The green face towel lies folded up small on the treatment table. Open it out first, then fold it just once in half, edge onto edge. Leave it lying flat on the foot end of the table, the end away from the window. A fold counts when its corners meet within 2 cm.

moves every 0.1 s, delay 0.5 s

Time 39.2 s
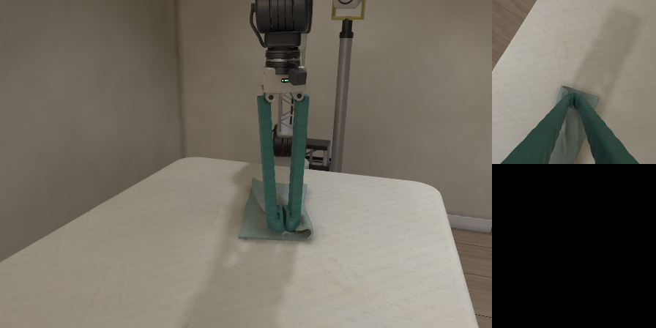C519 R522595437503600500401503488000e537485563

R482495494500507497500
R478496494500508496500
R479496496499508496500
R478499498499508496500
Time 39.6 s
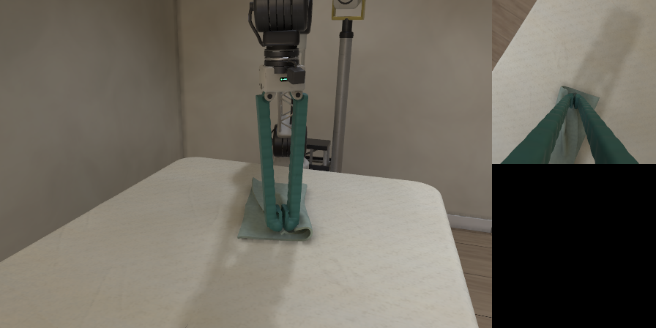C519 R521594436503600501401503488000e536485563

R480500499500508496500
R481503500500507496500
R482504501500507496500
R482504502500507496500
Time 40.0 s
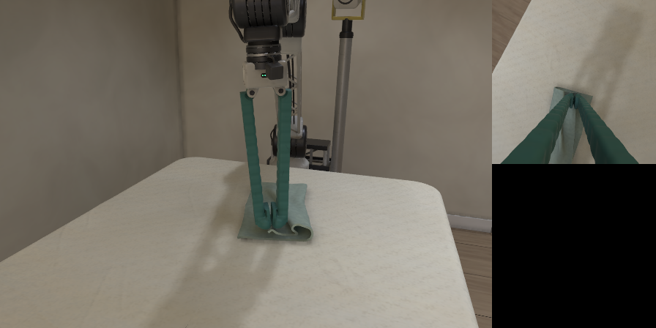C519 R514592434507600500400507496000e531488561

R484506502500506497500
R490503502
R496501501500501500500
hold
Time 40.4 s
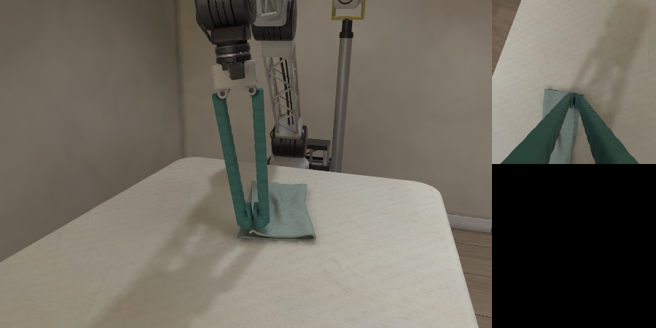C519 R505592434513599499401513507000e523490560

hold
R500499500500500500514
hold
hold
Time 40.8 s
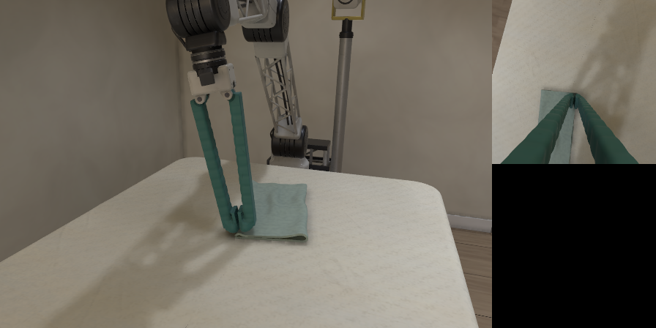C519 R499594435517598497403518515000e518491561

hold
hold
hold
hold
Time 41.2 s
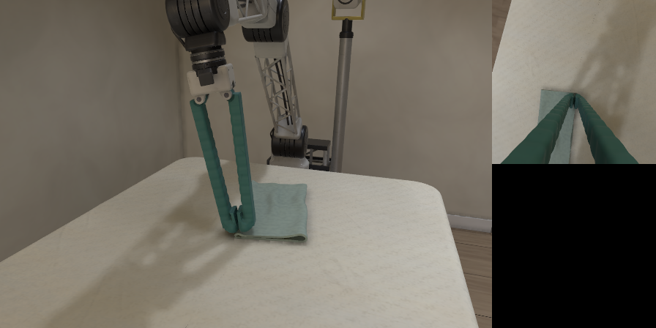C519 R499594435517598497403517515000e518491561

hold
R500499501500500500514
R500498501
R499495500500500500515
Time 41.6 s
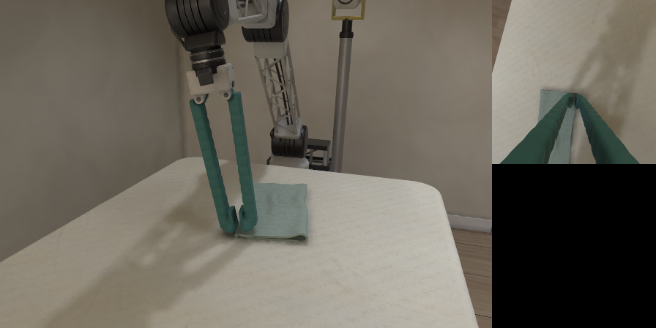C519 R499594435517598497403517515012e518491561

R496491500
R493485501500500500508
R490478502
R490471508500500501507
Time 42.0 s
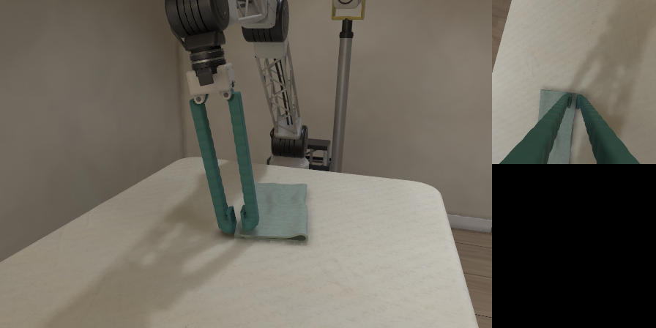C519 R499594435517598497403517515019e518491561

R491466518501500503500
R492461525501500504504
R493461527501500505500
R492463527501500505503
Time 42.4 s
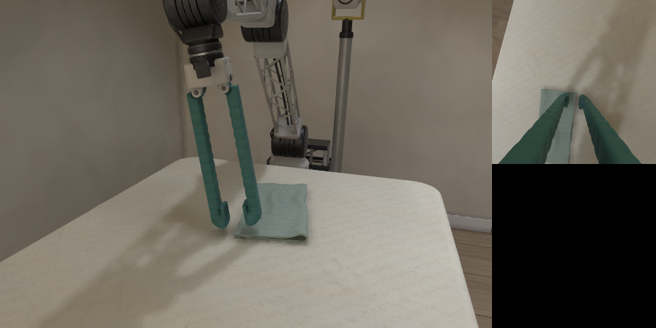C519 R497590435517598497403517515038e517491561

R493462527502500505500
R492462527502500505504
R494462527502500505500
R493462527502500505504
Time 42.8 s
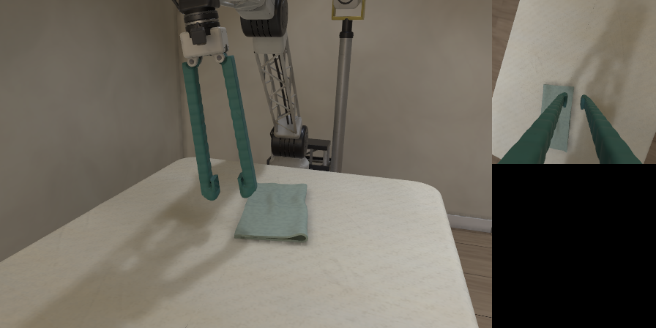C519 R494576442514599497402514515049e517486566

R493463526502500505500
R494471521502500504500
R498486511
R499498502
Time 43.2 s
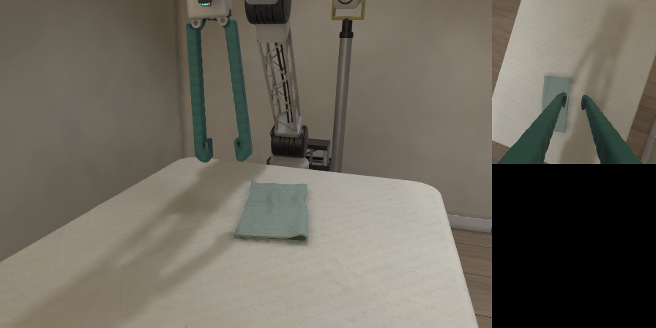C519 R490560453507600498401507516056e521477576

hold
hold
hold
hold
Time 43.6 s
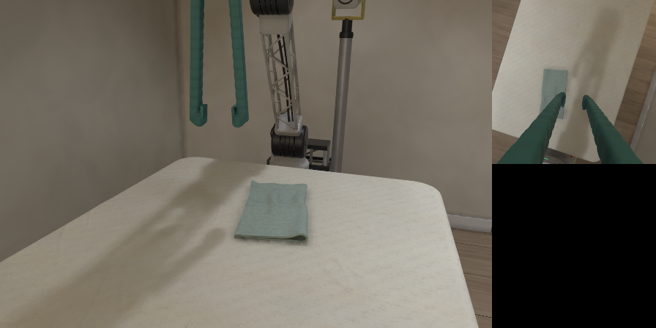C519 R488545464500600499401501516060e524470584

hold
hold
hold
hold
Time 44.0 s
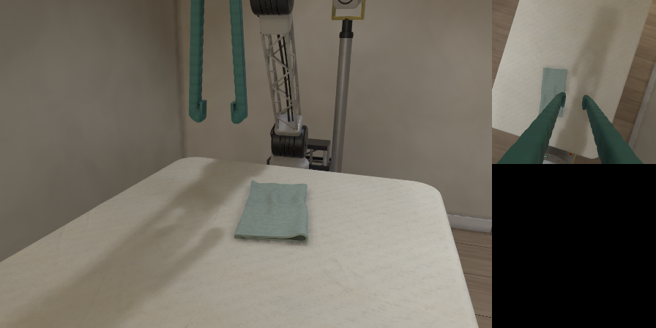C519 R487544464500600500401500516060e524471583

hold
hold
hold
hold
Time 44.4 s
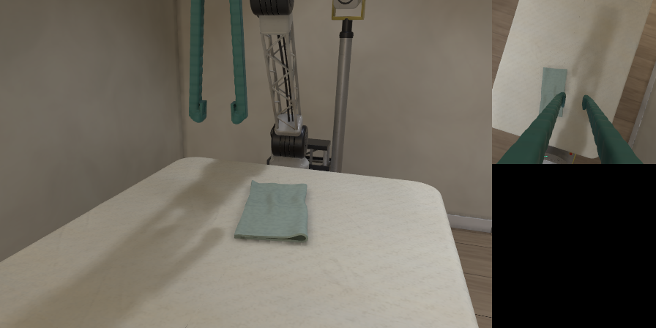C519 R487544464500600500401500516060e524471583

hold
hold
hold
hold
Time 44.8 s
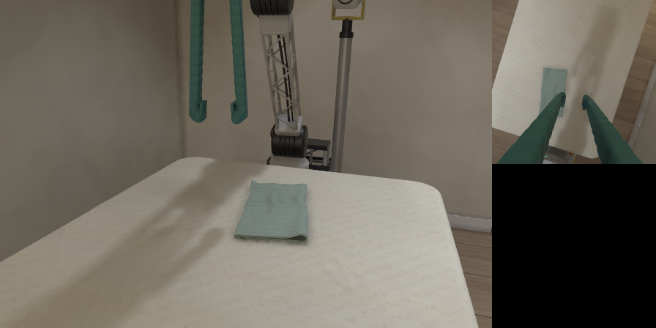C519 R487544464500600500401500516060e524471583

done
